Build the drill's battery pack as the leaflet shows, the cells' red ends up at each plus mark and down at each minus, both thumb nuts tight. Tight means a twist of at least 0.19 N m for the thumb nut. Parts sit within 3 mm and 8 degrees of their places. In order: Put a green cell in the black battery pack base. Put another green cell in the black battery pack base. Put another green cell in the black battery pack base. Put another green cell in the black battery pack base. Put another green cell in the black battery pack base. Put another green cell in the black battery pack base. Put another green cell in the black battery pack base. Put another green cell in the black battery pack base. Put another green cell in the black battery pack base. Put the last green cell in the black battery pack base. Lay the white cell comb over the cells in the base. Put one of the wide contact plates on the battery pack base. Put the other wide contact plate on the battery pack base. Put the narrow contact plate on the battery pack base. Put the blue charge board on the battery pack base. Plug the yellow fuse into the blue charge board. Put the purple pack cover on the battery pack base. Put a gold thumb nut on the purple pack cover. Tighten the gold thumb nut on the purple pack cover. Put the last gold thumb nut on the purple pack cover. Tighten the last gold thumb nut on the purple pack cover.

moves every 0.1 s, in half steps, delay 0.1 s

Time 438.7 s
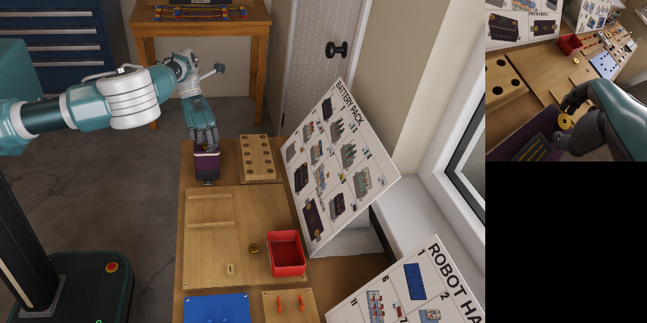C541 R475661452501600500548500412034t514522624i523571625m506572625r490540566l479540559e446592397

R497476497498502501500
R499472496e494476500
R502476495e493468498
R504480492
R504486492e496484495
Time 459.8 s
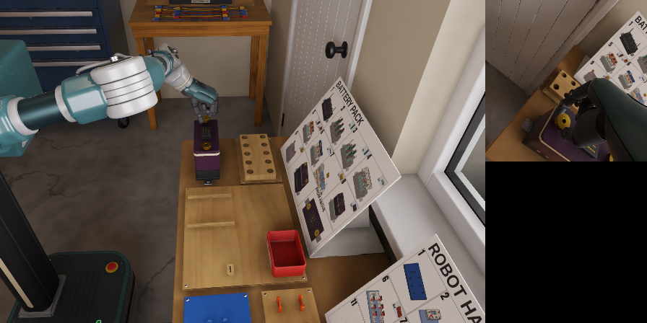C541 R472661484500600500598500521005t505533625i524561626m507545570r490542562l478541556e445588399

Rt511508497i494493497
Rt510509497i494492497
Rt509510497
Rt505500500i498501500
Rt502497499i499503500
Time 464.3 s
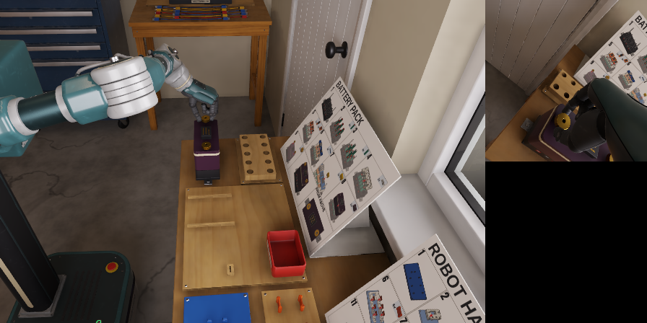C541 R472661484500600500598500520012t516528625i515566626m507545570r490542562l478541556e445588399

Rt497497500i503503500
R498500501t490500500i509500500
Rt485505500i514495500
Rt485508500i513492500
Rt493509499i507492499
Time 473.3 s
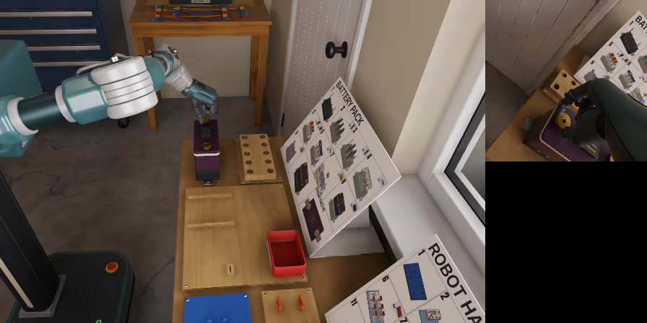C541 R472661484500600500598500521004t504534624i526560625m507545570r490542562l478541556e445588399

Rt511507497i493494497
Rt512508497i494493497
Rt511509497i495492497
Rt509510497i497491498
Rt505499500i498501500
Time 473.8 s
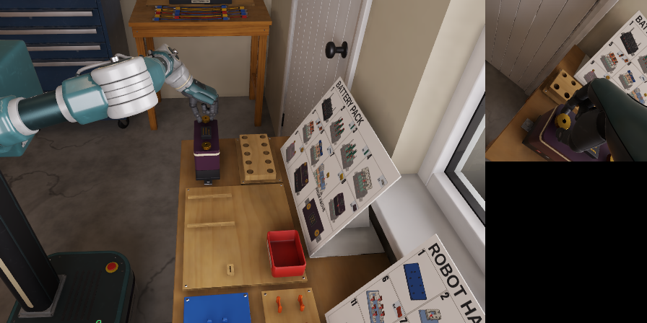C541 R472661484500600500598500521010t514530624i516565625m507545570r490542562l478541556e445588399

Rt503496500i499503500
Rt501495500i499504500
Rt496497500i503503500
Rt489500500i509500500
Rt484505500i514495500
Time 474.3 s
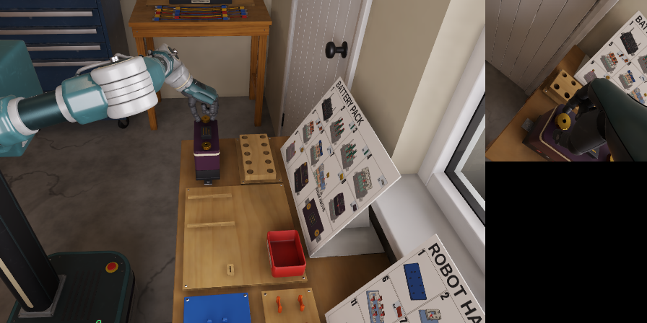C541 R472661484500600500598500520016t512526624i518569626m507545570r490542562l478541556e445588399

Rt486508500i514492500
Rt493509500i507492500
Rt502510499i499491498
Rt508511499i494490498
Rt510507500
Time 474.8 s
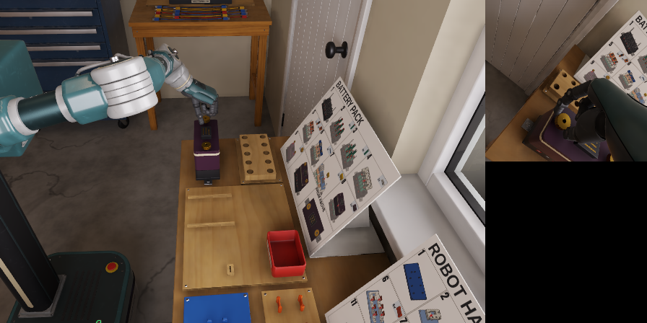C541 R472661484500600500598500520001t501536624i529559625m507545570r490542562l478541556e445588399

Ri496493498
Rt509506499i495494497
Rt510506498i495494497
Rt511506498i494494497
Rt512506498i494494498
Rt512507497i493493497
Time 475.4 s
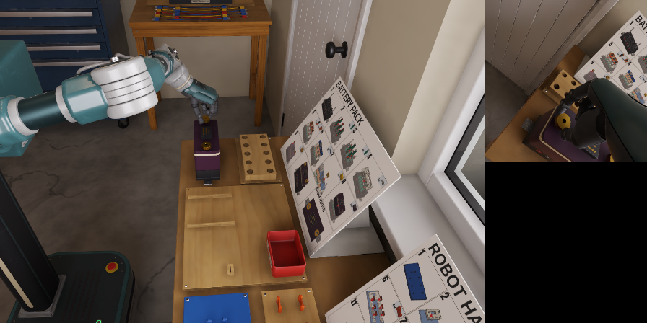C541 R472661484500600500598500521006t505533624i524562626m507545570r490542562l478541556e445588399

Rt512509497i494492497
Rt510510497
Rt505500500i497500500
Rt503498500i498502500
Rt502496500i499504500
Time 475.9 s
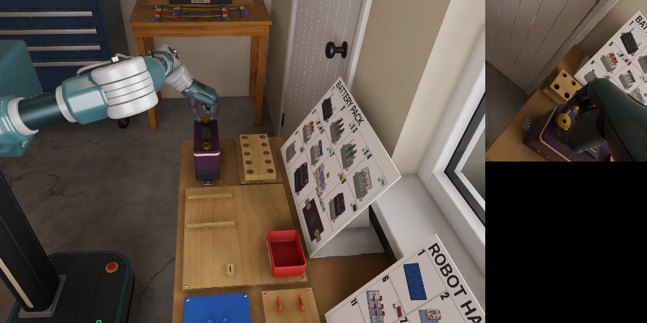C541 R472661484500600500598500521012t515529625i516566626m507545570r490542562l478541556e445588399

Rt499497500
Rt492499500i506501500
Rt486503500i513497500
Rt484507500i515493500
R498500501t490508499i510492499
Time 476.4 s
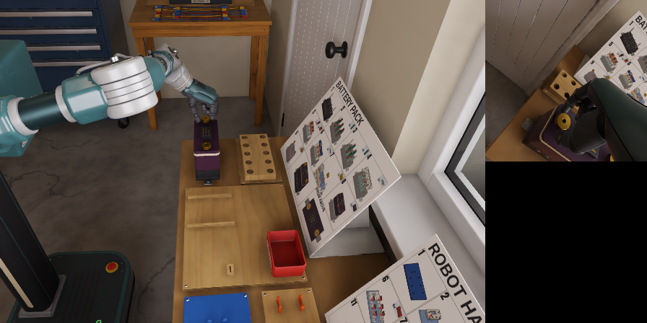C541 R472661484500600500598500520014t506527625i524567626m507545570r490542562l478541556e445588399

Rt498509499i502491499
Rt506511499i496490498
Rt508511499i494490498
Rt509507500i495494498
Rt509506500
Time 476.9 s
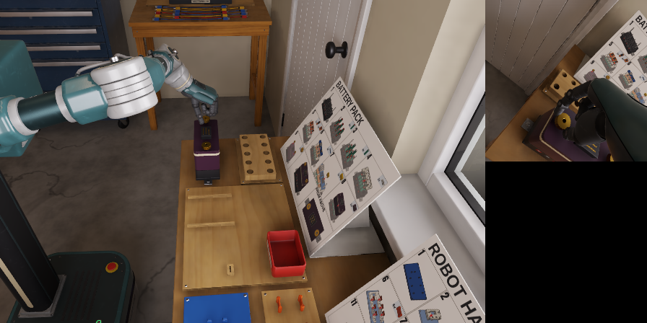C541 R472661484500600500598500520001t501535624i529558625m507545570r490542562l478541556e445588399

Rt510505499i495495498
Rt511506498i494495497
Rt512507498i494495497
Rt512508497i494494497
Rt511509497i494492497
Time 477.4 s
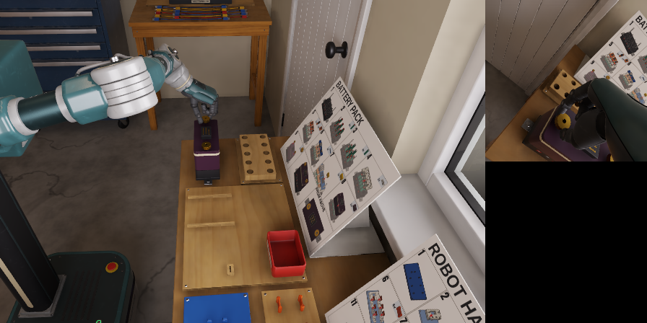C541 R472661484500600500598500521007t507531625i522562625m507545570r490542562l478541556e445588399

Rt510510497
Ri497491498
Rt503499499i498502500
Rt502496499i499504500
Rt500495500i499504500
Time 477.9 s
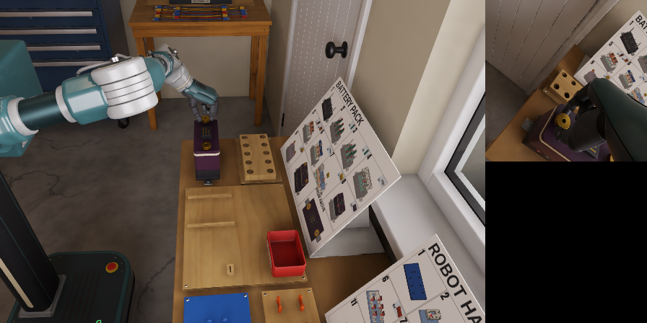C541 R472661484500600500598500520010t515530625i515565626m507545570r490542562l478541556e445588399

Rt495497500i504503500
Rt488501500i510499500
Rt484506500i515495500
Rt486508500i513493500
Rt495509500i506492499
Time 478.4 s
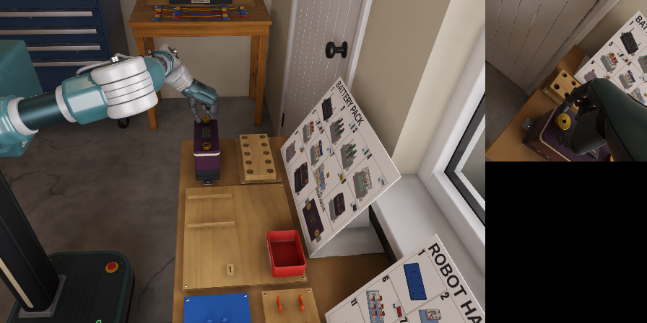C541 R472661484500600500598500520012t503529624i527566626m507545570r490542562l478541556e445588399

Rt503510499i498490498
Rt509511499i494489497
Rt509506500i494493499
Rt509505500
Rt509505499i495495498
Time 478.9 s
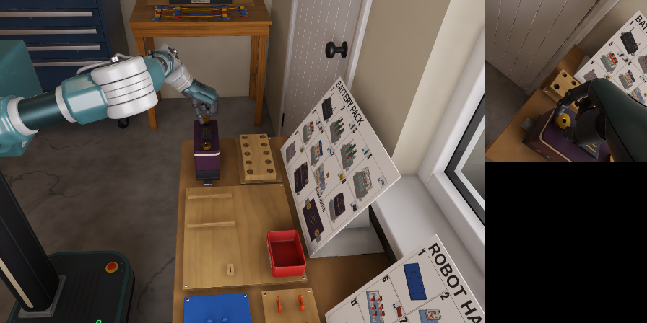C541 R472661484500600500598500520001t502536624i527558625m507545570r490542562l478541556e445588399

Rt510505498i495495497
Rt510506498i494494497
Rt511507498i494494497
Rt511508498i494493498
Rt511509497i495492497
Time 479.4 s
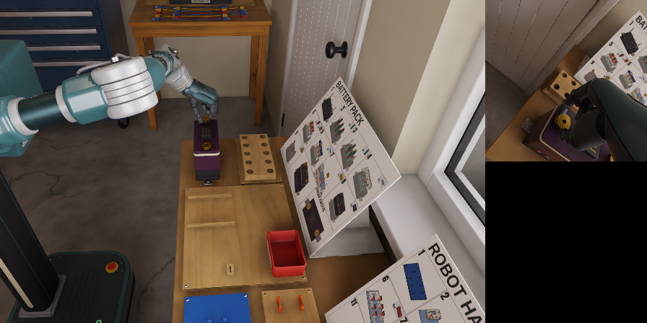C541 R472661484500600500598500521008t508531624i521563626m507545570r490542562l478541556e445588399

Rt510510497
Rt505500500i497500500
Rt503497500i499503500
Rt502496500i499504500
Rt498497499i502503499
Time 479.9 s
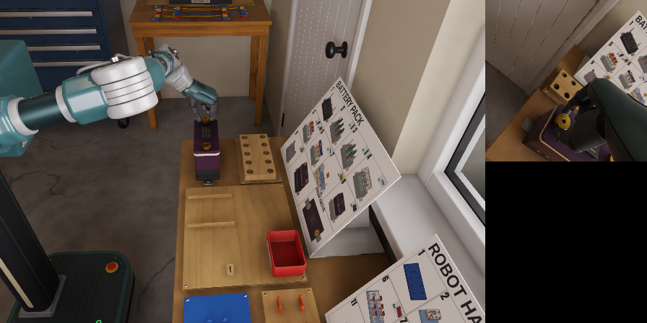C541 R472661484500600500598500521012t516528625i515567626m507545570r490542562l478541556e445588399

Rt491499500i508501500
Rt485504500i513496500
Rt485507500i514493500
Rt491508500i508492500
Rt500509499i501491499
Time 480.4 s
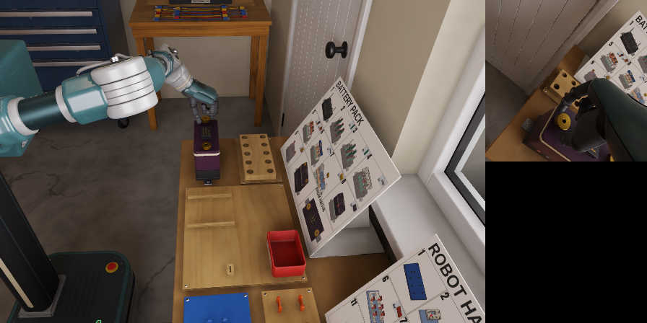C541 R472661484500600500598500520009t500530625i529564626m507545570r490542562l478541556e445588399

Rt506511499i495490498
Rt508510499i494490497
Rt509506500i495494498
Rt509506499
Rt510506499i495494498
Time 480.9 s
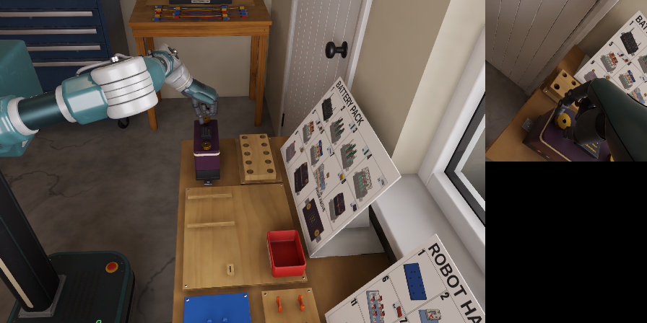C541 R472661484500600500598500520002t502535625i527559625m507545570r490542562l478541556e445588399

Rt511506498i494494497
Rt512506498i494494497
Rt512507498i493493497
Rt512509497i494492497
Rt511510497
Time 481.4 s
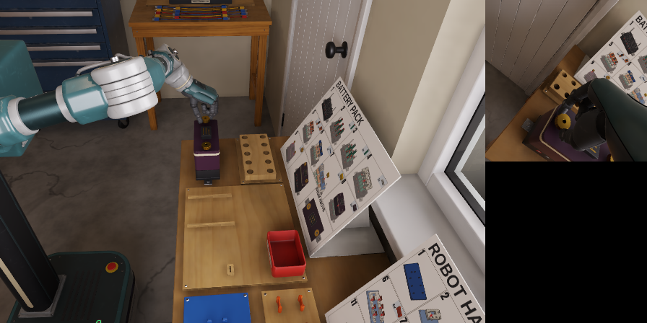C541 R472661484500600500598500521009t509530625i519564626m507545570r490542562l478541556e445588399

hold
Rt504499500i499501500
Rt502496500i499504500
Rt500496500
Rt494498500i505502500
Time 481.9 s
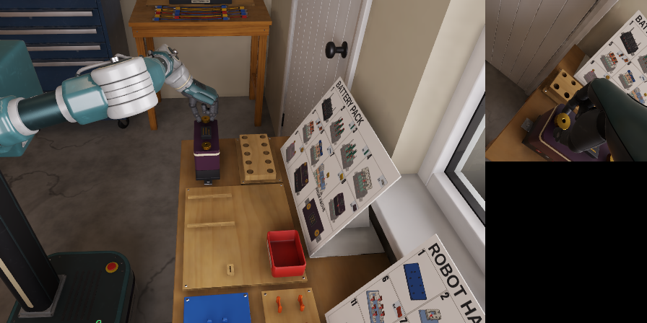C541 R472661484500600500598500521014t516527625i515567626m507545570r490542562l478541556e445588399

R498500501t487502500i512498500
Rt484507500i515494500
Rt488509499i511492499
Rt496509499i503492499
Rt504510499i497490498
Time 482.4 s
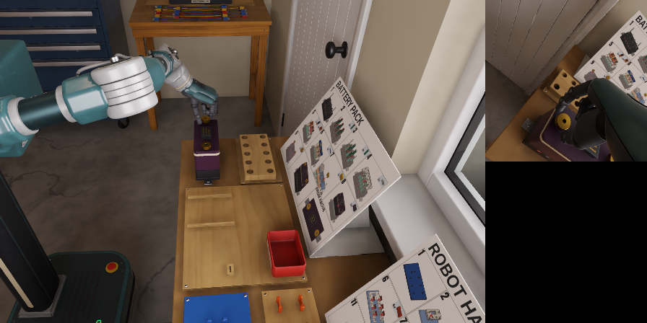C541 R472661484500600500598500520006t499532624i531562625m507545570r490542562l478541556e445588399

Rt508510499i494490498
Rt509507500i495493499
Rt509506500
Rt510505499i496495498
Rt511506498i495495497
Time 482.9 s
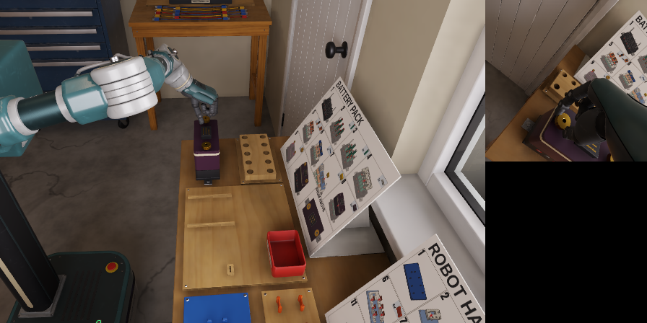C541 R472661484500600500598500521002t502535625i527559626m507545570r490542562l478541556e445588399

Rt511506498i494495497
Rt511507498i493494497
Rt511508497i494493497
Rt510509497i495492497
Rt508510497
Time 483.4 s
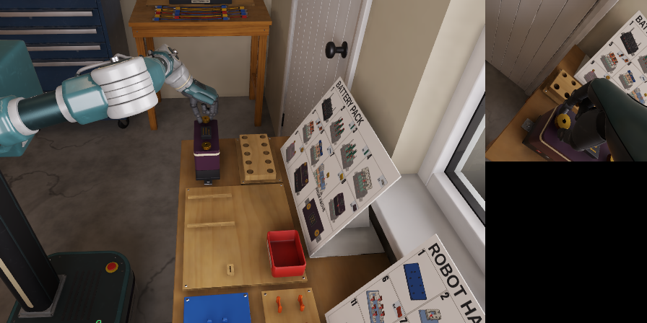C541 R472661484500600500598500520009t511530625i518564625m507545570r490542562l478541556e445588399

Rt504499500i498501500
Rt502496500i498504500
Rt502495500i499505500
Rt497497500i503503500
Rt489500500i509500500
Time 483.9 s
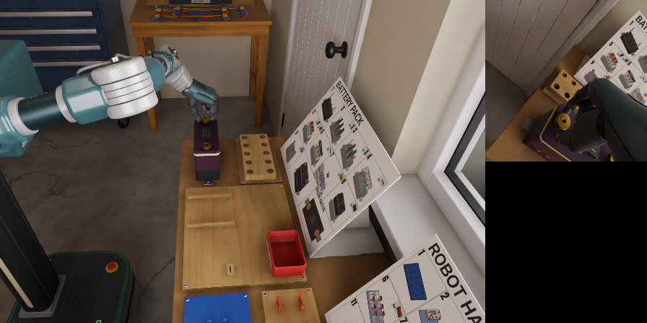C541 R471661484500600500598500521015t516526624i515568625m507545570r490542562l478541556e445588399

Rt484505500i514495500
Rt485508500i513493500
Rt493509500i507492500
Rt502510499i499491499
Rt508511499i494489498
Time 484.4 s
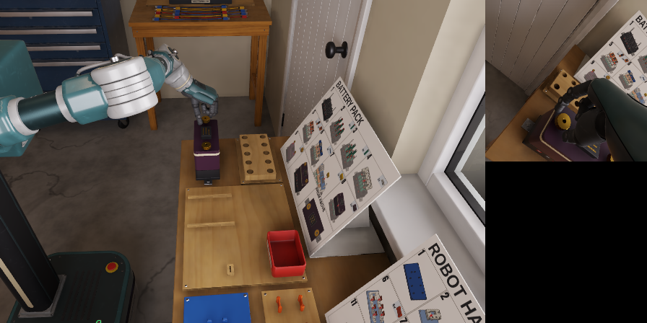C541 R472661484500600500598500520005t499533625i531561626m507545570r490542562l478541556e445588399

Rt510507500
Rt509505500i496494498
Rt509505499i496494497
R498500501t510505498i495495497
Rt511506498i494495497
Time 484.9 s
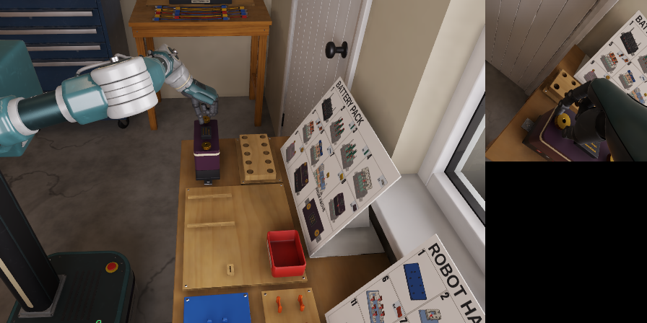C541 R472661484500600500598500520002t503535625i527559625m507545570r490542562l478541556e445588399

Rt511506498i493494498
Rt511507498i493493498
Rt511509497i494492497
Rt510510497i497491497
Rt505500500i498500500
